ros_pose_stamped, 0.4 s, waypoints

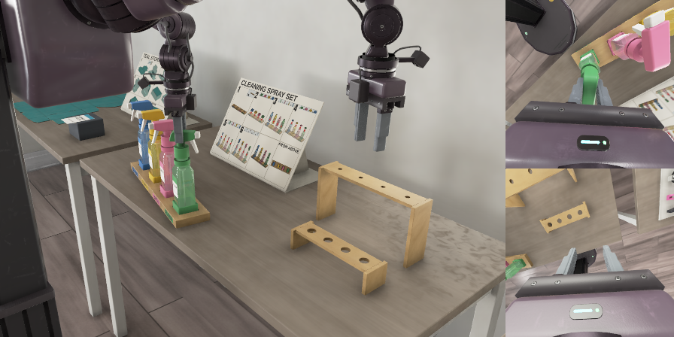R 475 -348 364, -1 0 -100, -27 -96 0, 50. L 391 197 238, 0 0 -100, 71 70 -1, 23. Base. Camera -239 -880 679, 58 71 -40, 78 -63 0
right_pose: {position: {x: 0.4751, y: -0.3477, z: 0.3636}, orientation: {x: -0.991, y: 0.135, z: 0.004, w: 0.001}}
right_gripper: {position: 0.0501}
left_pose: {position: {x: 0.3907, y: 0.1965, z: 0.2380}, orientation: {x: -0.387, y: -0.922, z: 0.003, w: 0.001}}
left_gripper: {position: 0.0231}
base: {forward: 0.0000, left: 0.0000, turn_left: 0.000}

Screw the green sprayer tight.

right_pose: {position: {x: 0.4750, y: -0.3477, z: 0.3637}, orientation: {x: -0.991, y: 0.135, z: 0.004, w: 0.001}}
left_pose: {position: {x: 0.3902, y: 0.1972, z: 0.2373}, orientation: {x: -0.735, y: -0.678, z: 0.002, w: 0.006}}
left_gripper: {position: 0.0010}
base: {forward: -0.0001, left: 0.0000, turn_left: 0.000}
